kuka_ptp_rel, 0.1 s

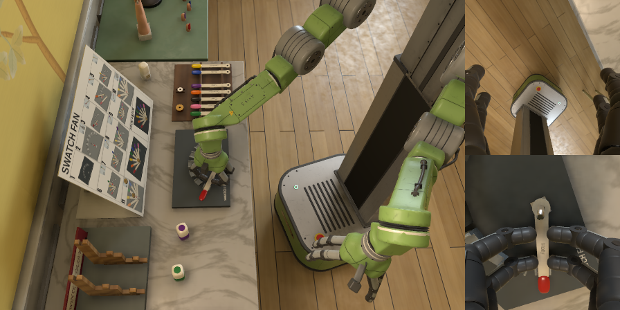R joints -21 20 34 27 150 97 33, 561 -14 815, 0 0 -100, -75 66 0, 9, tips 18 -13 130, 18 12 130, -18 12 131, -18 -13 131. L joints 38 -38 86 69 62 -142 149, 386 398 1014, 16 -2 -99, 61 -79 12, 126, tips 18 74 147, 18 -74 147, -18 -74 147, -18 74 147. Torso joints 790. Base. Camera 704 535 1898, -18 -48 -86, -95 32 2

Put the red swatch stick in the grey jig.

R: PTP_REL {A1 0.30, A2 -2.13, A3 2.55, A4 1.57, A5 -0.42, A6 1.77, A7 -0.15}
R: GRIP(15.5)
R: SET_index({index_x 0.0, index_y 1.3, index_z -0.1})
R: SET_middle({middle_x 0.0, middle_y 1.3, middle_z 0.0})
R: SET_ring({ring_x 0.0, ring_y -1.2, ring_z -0.1})
